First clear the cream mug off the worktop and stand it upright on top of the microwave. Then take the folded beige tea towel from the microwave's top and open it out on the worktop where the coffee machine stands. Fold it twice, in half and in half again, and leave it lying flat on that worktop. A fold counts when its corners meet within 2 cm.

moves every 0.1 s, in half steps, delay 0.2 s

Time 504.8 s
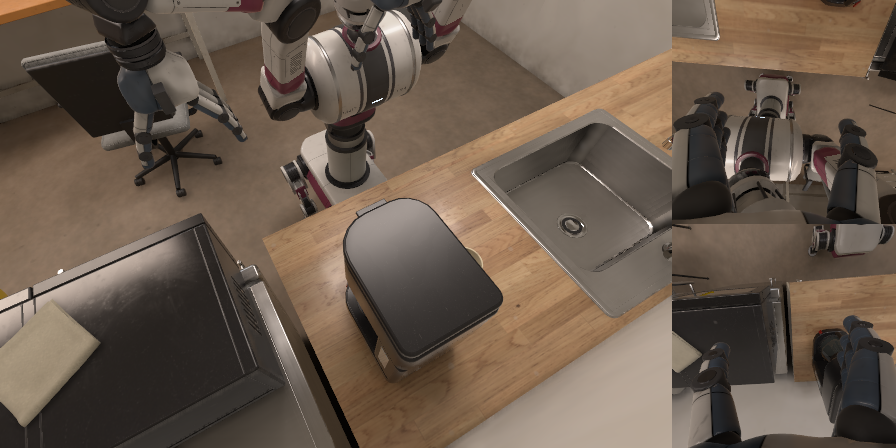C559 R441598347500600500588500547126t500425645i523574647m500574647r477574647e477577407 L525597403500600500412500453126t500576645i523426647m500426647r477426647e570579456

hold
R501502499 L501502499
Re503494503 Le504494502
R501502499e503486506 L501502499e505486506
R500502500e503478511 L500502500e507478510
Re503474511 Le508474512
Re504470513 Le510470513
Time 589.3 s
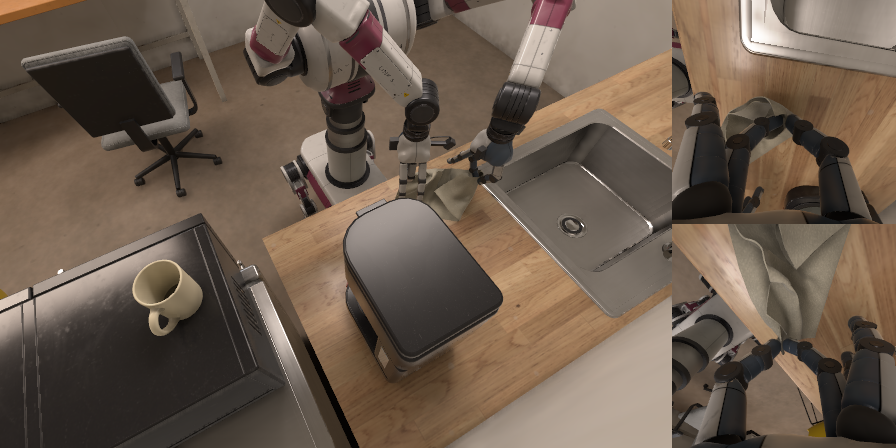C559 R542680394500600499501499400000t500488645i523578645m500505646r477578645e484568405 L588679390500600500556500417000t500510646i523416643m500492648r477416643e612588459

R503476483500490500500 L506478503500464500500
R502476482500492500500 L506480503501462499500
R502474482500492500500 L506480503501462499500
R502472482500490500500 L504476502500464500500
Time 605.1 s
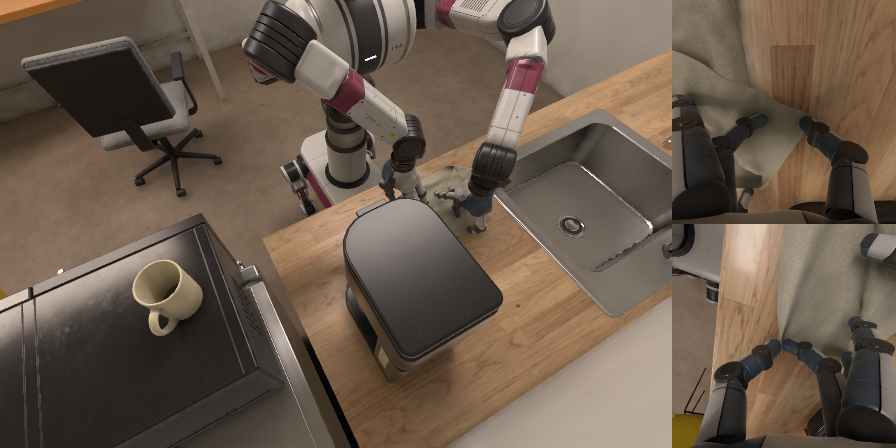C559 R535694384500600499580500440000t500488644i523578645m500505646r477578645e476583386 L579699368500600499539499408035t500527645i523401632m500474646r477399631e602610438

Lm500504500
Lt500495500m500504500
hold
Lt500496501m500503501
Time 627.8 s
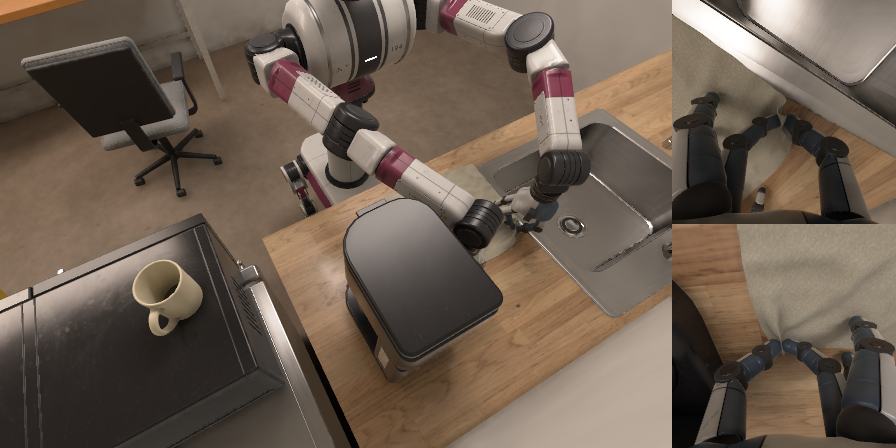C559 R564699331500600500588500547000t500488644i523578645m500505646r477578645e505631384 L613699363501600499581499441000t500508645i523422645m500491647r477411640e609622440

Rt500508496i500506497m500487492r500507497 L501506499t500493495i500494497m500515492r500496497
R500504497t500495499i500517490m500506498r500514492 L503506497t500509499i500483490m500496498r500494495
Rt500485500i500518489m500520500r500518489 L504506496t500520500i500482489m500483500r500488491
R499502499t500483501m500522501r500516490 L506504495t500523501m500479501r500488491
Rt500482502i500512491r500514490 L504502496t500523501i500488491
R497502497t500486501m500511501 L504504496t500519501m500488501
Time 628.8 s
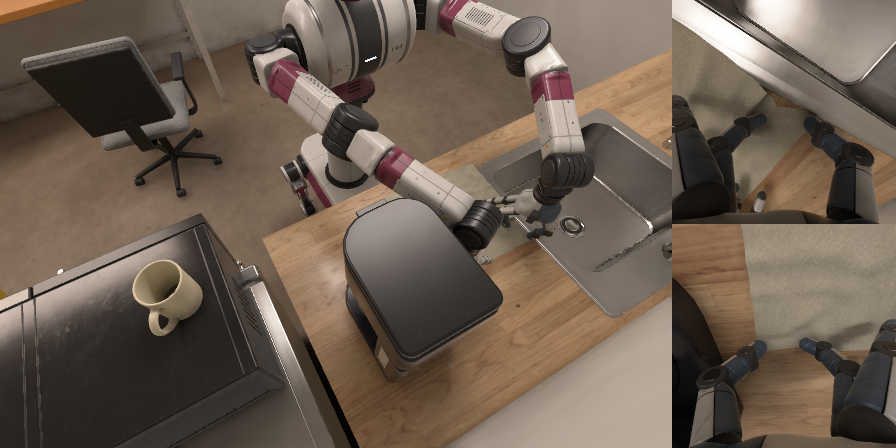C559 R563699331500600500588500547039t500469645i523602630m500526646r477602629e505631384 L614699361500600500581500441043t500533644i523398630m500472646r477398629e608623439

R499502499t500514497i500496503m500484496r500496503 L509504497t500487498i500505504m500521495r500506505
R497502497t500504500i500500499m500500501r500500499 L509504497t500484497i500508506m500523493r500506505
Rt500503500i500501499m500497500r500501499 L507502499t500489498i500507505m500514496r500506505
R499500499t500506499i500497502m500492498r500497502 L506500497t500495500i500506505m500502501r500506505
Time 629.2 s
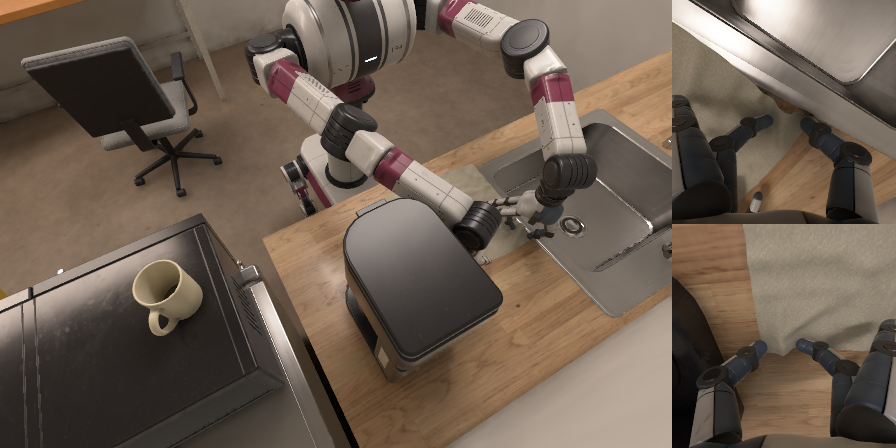C559 R563699331500600500588500547033t500471644i523601631m500521645r477601630e504631383 L615699361500600500581500441030t500528643i523399631m500480644r477401632e607624438

Ri500494505r500494505 L504500496t500501502i500507504m500493504r500507505
R497502500t500504499m500495499 L504500496i500507504m500493504
R497500500t500502500i500494505m500500501r500494505 Lt500501502i500502501r500501501
Rt500500501i500493505m500503502r500493505 L500502500i500499500r500500499
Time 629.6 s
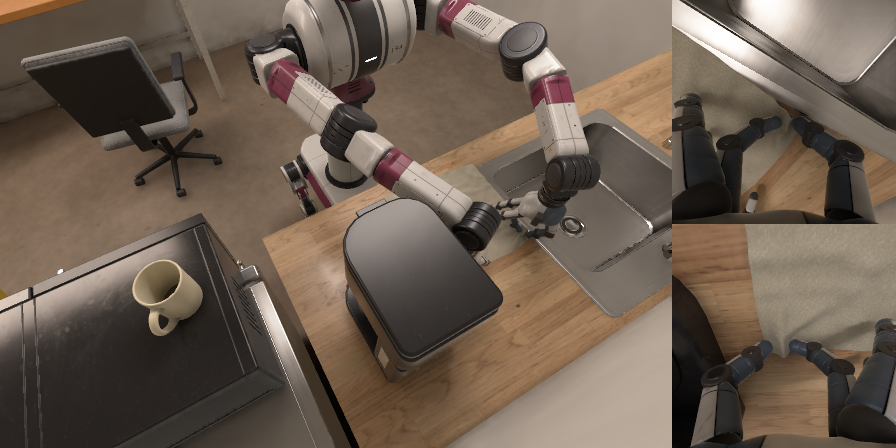C559 R563699330500600500588500547016t500478643i523597634m500512643r477597633e504631383 L616699360500600500581500441012t500519643i523410639m500489643r477409638e606625438

Rt500499501m500503502 Lt500501501i500497498m500499501r500498499
Rt500499501i500498501r500498501 Li500497498m500499501r500496497
Ri500503498m500502501r500503498 Li500496497m500499501
Ri500505496r500505497 Li500494496m500499501r500494495
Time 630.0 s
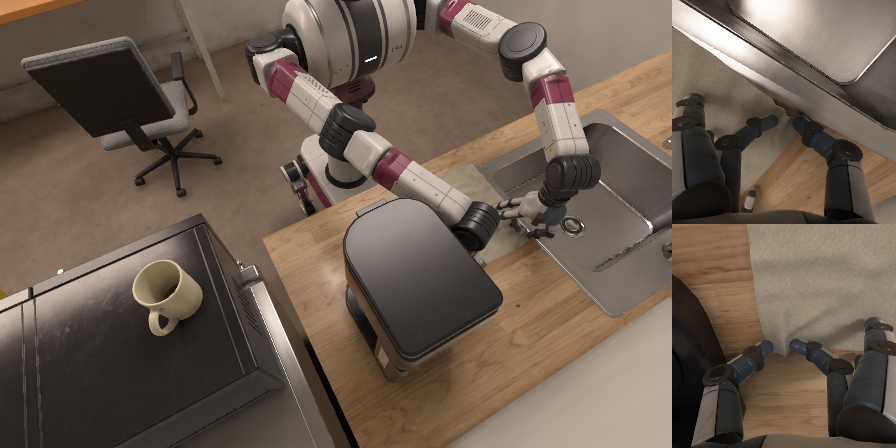C559 R562699330500600500588500547018t500479644i523590639m500514645r477590638e503630382 L616699360500600500581499441015t500519644i523410639m500486645r477408638e606625438

Ri500506496m500502501r500506496 Li500495496r500494495
Rt500499501i500505496r500504497 Li500495497m500498501r500493494
Ri500504497m500502501r500503497 Li500496497r500494495
Ri500503498r500503497
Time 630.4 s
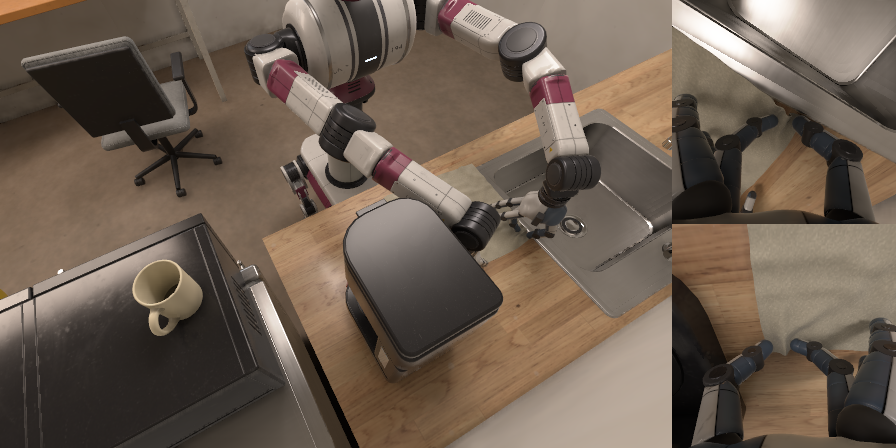C559 R562699330500600500588500547019t500478644i523595635m500515645r477596635e503630382 L616699360501600500581499441015t500519644i523404635m500486646r477405636e606625438

R501498499i500503498 L500498500r500495496
R504472502r500503498 L500474500i500499499
R505442506i500501499 L500446500t500501501r500497497
R502424520500492500500t500498500i500503498m500506500r500503497 L495428510500504500500t500504501i500499499m500496500r500498498
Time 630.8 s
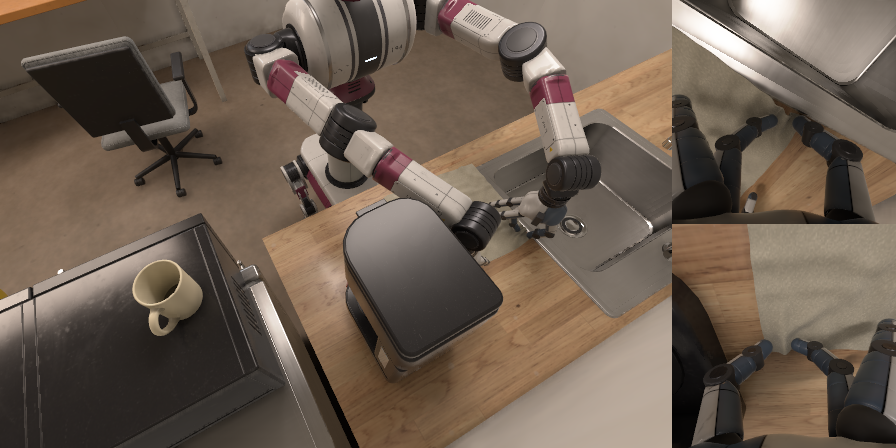C559 R562699330500600500588500547021t500477645i523600632m500516646r477599632e503630383 L616698360500600500581500441017t500519644i523400632m500485646r477401633e606625438

R498426535500484500500t500495500m500510500r500502498e462432483 L487424521501510501500t500509501i500498498m500490501r500498498
R493430551500474500500 L478422535501520501500t500512500i500497498m500486500r500496496
R488432566500466500500 L468420547500528500500t500510500m500488500r500496496
R485432575501462501500 L465418556500530500500
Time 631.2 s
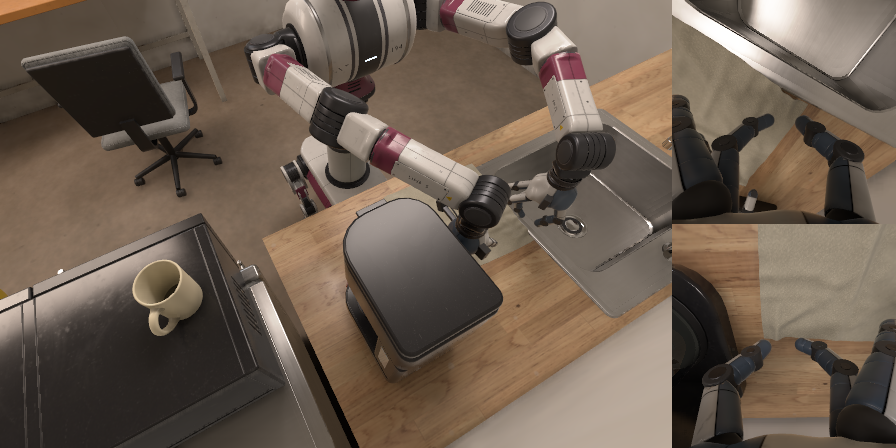C559 R563683336500600500584500554030t500475645i523601630m500522646r477602630e499619381 L615683363500600500578500437028t500524645i523399631m500479647r477401632e608616441

R485434575501460501500t500496500m500504500 L464418558501530501500r500498498
R486444563501460501500t500495500m500505500 L465420556501532501500
R486454552503462500500 L463420554501532501500
R488466539503462500500t500497500e476480498 L463420557501532501500r500498498
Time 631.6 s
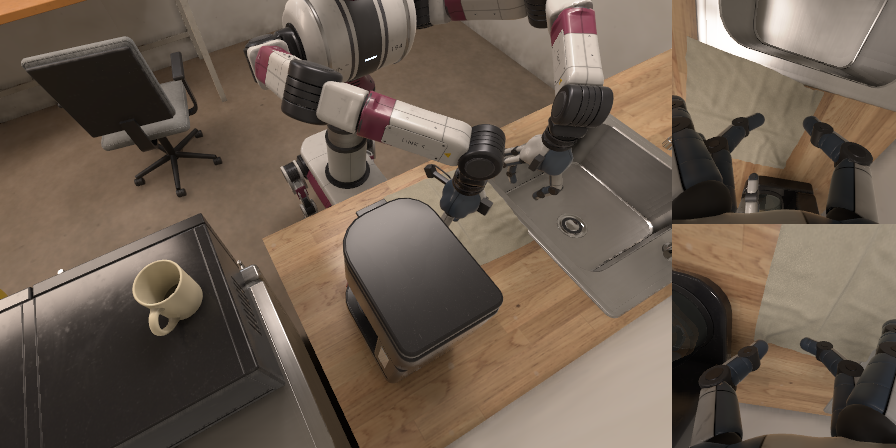C559 R560669351500600499566501576038t500471645i523602629m500528646r477602629e487602380 L607666375501600499562499421045t500532645i523397629m500469647r477402633e615602452

R491474528501460501500e480492497 L466424554501528501500
R492480524501460501500 L479452533503518500500
R491482522501462501500 L493484510r500498498
R491482520501462501500
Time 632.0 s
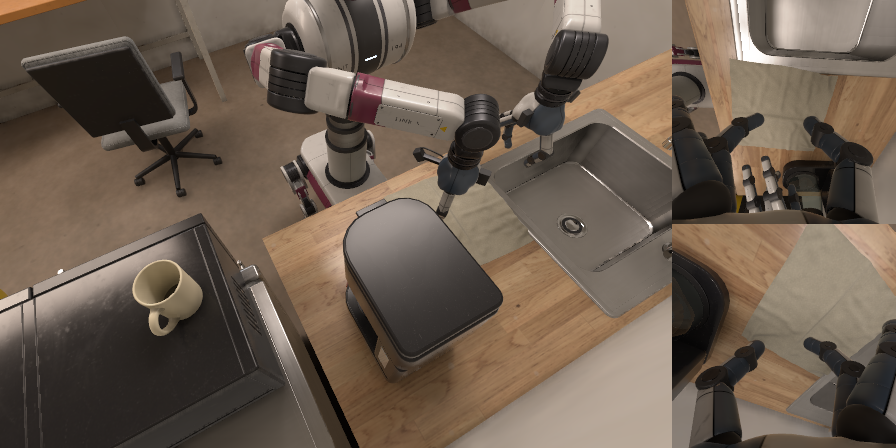C559 R558662359500600499541501591045t500468645i523602629m500531646r477602629e481596380 L600649386501600499544498410045t500532645i523397629m500469647r477403634e619591463

R491480522501462501500 L499500499501500501500r500497497
R489478524500462500500 L500500500
R489480524500462500500 Lr500495496
R491480522500462500500
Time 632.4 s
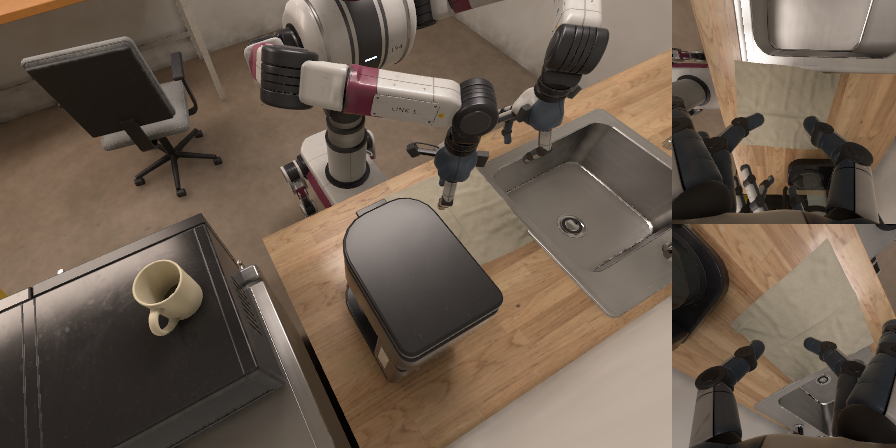C559 R556658364500600500513501599045t500468645i523602629m500531646r477602629e478594380 L600649386500600500542500409045t500532645i523397629m500469647r477405636e618591464

R491480522501462501500
R490480521501462501500e486498497 Lr500496496
R488480522500462500500e483502494 Lr500496497
R490482521500462500500e487496498
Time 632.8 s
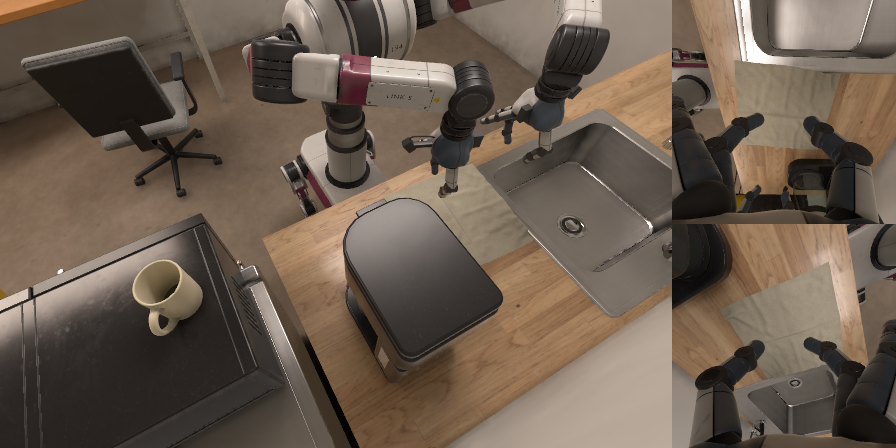C559 R553653369500600499484501599045t500468645i523602629m500531646r477602629e475591380 L600649386500600500542500409045t500532645i523397629m500469647r477401632e618591464

R491482520501464501500e490494501 Lr500496496
R495488513501478501500 Lr500498498
R498498507
hold
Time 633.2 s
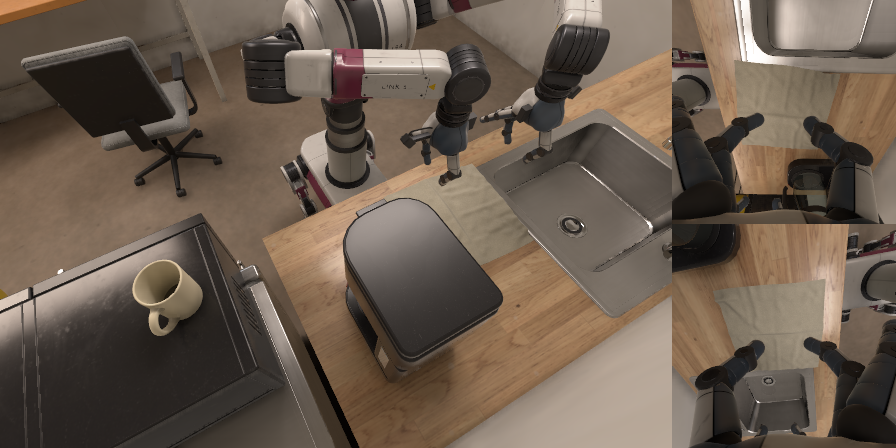C559 R551649373500600499459500591045t500468645i523602629m500531646r477602629e472590380 L600649386500600500542500409045t500532645i523397629m500469647r477398629e618591464

R500500500
hold
hold
R513540488 L490540490
R526578478 L479578481
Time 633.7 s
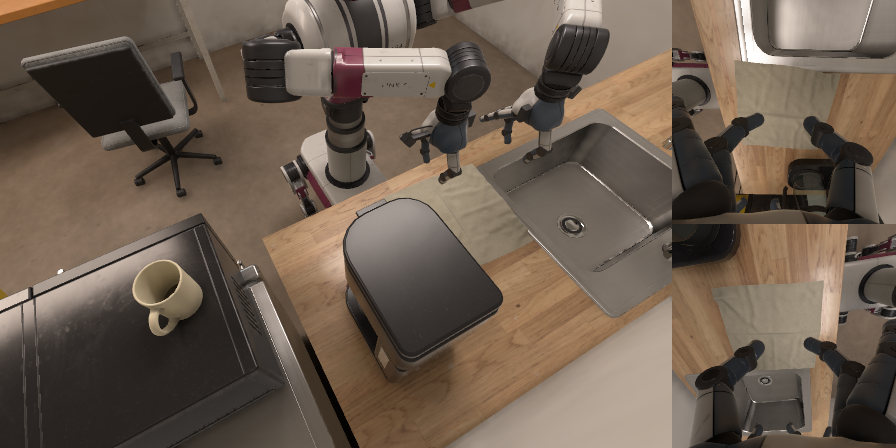C559 R551649373499600500458500591045t500468645i523602629m500531646r477602629e472590380 L600649386500600500542500409045t500532645i523397629m500469647r477397629e618591464

R530598474 L478598477500502500500
R528596474e527554485 L481596480
R522596479497502497500e524554485 L482596487
R519596485e520554486 L485596487
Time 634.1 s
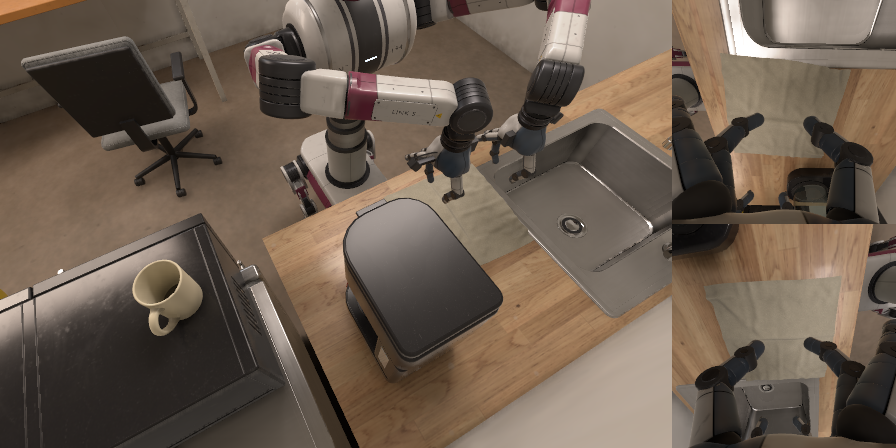C559 R556665369499600500458499591045t500468645i523602629m500531646r477602629e477597378 L596665382500600500542500409046t500532645i523397629m500469647r477397629e618596459

R512592492 L490592490
R504590496 L497590497499502501500
R503580497 L499578499
R500570500 L499570501
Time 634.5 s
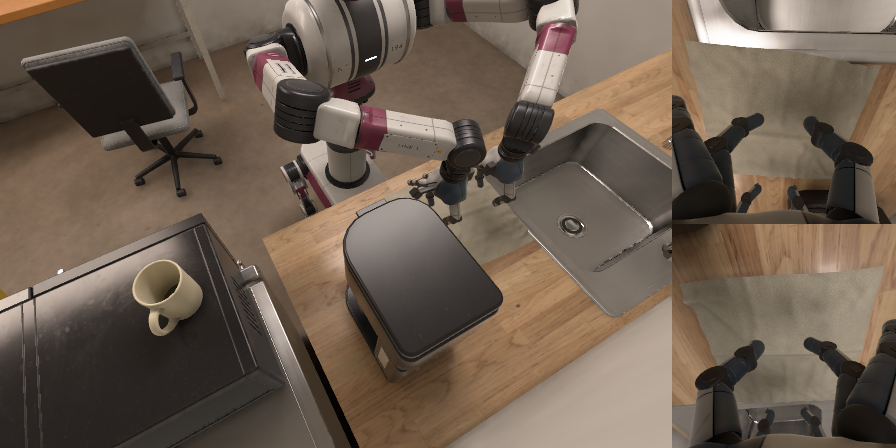C559 R559683366500600499459500591045t500468645i523602629m500531646r477602629e482608375 L593683380500600500542500409046t500532645i523397629m500469647r477397629e618605453

R500550500 L500552500
R500532500 L500534500
R500516500 L500514500
hold
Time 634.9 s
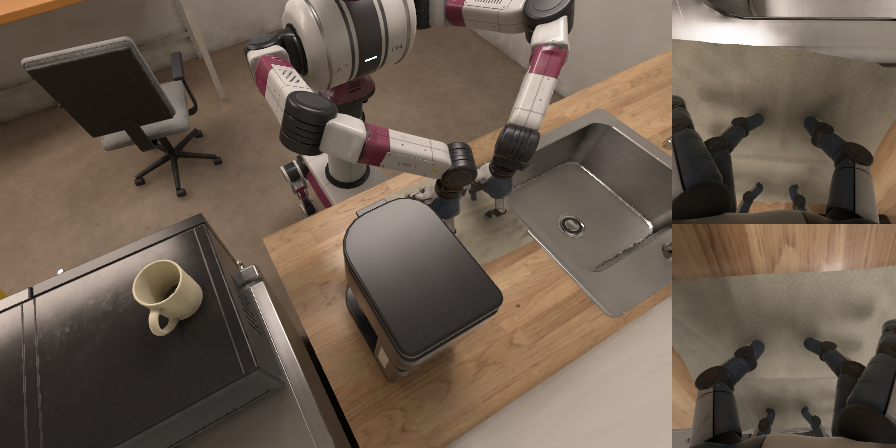C559 R560699366500600499459501591045t500468645i523602629m500531646r477602629e484615374 L593699380500600500541500409046t500532645i523397629m500469647r477397629e618612450

Rm500501501
Lm500499501
Rt500504500m500498501 Lt500496500m500503501
Rt500505500m500497501 Lm500504501
Rm500496501 Lt500495500
Rt500505500 L503508500t500495500m500504500
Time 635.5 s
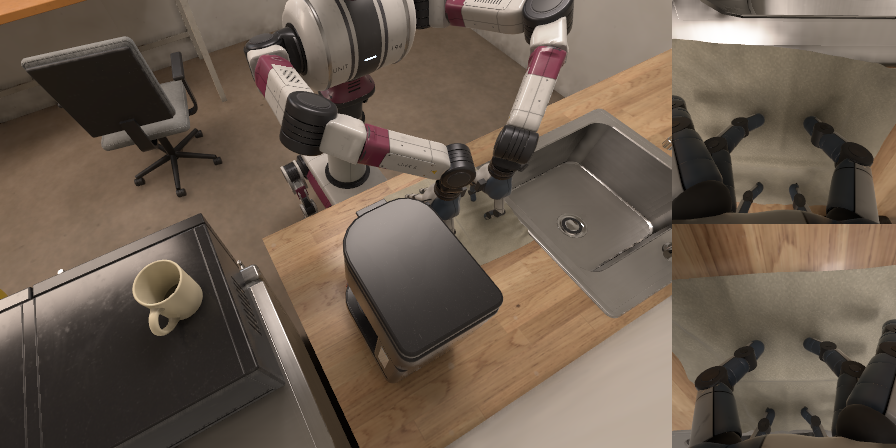C559 R560699366500600499459501591045t500468645i523602629m500530646r477602629e485616374 L593699380500600499541500409044t500532645i523397629m500470646r477397629e618612450

Rt500505500m500496501 Lt500495500m500504500
Rt500505500m500496501 Lm500504500
Rt500505500m500496501 Lt500496500
Rt500505500m500496500 Lt500496500m500504500
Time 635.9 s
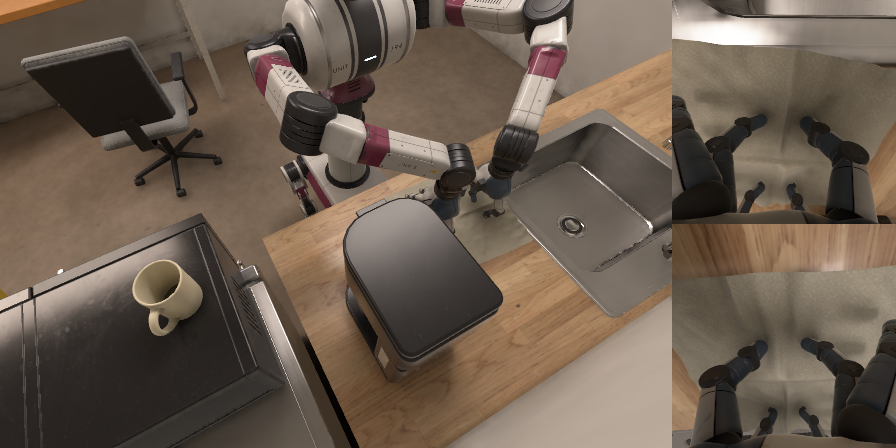C559 R560699366500600499459501591037t500473645i523602629m500527646r477602629e485616374 L593699380500600499541499409036t500527645i523397629m500473646r477397629e618612450

Rt500505500m500496500 Lt500496501m500504501
Rt500505500m500496500 Lt500496501
Rt500505500m500496501 Lt500496500m500503501
Rt500505500 Lt500495500m500504501
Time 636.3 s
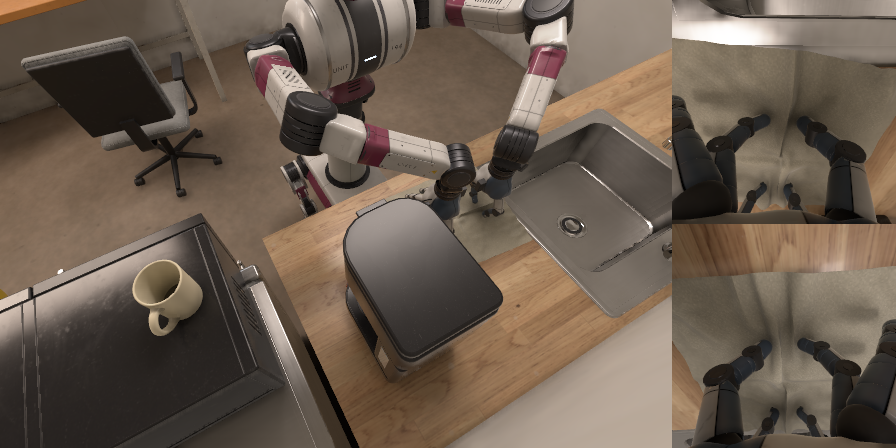C559 R560699366500600499459501591028t500477645i523602629m500523646r477602629e485616374 L593699380500600499541499409029t500524645i523397629m500477646r477397629e618612450

Rt500504500m500496500 Lt500495500m500504500
Rt500504500m500496500 Lt500495500m500504500
Rt500504500 Lt500495500m500504500
Rt500504501m500497501 Lt500495500m500504500
